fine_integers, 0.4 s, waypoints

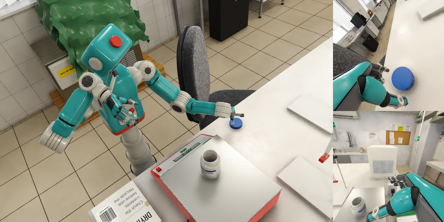R 332 -35 455, 45 66 -60, 87 -49 11, 63, tips 10 -8 81, 14 69 82, 3 70 83, -8 70 80, -19 69 68. L 326 397 66, 18 13 -97, 62 -79 1, 38, tips 10 1 82, 10 -63 83, 4 -29 49, -7 -27 44, -14 -26 39. Camera 869 -205 1001, -62 31 -72, 58 80 -16
33155,-3549,45463,-21420,-13342,-11560,6340,983,-762,8133,1394,6942,8211,260,6973,8270,-829,7006,8028,-1858,6864,6762,32590,39685,6564,-28947,-10041,-3325,3752,979,148,8213,1007,-6282,8288,387,-2907,4883,-657,-2662,4357,-1382,-2625,3897

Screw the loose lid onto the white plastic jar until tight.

33169,-3565,45466,-21421,-13346,-11556,6340,982,-761,8133,1394,6941,8211,259,6972,8271,-829,7005,8029,-1858,6863,6762,31510,41476,5435,-28754,-10385,-3069,3702,987,151,8213,1010,-6296,8287,388,-2906,4818,-660,-2663,4369,-1411,-2624,3890
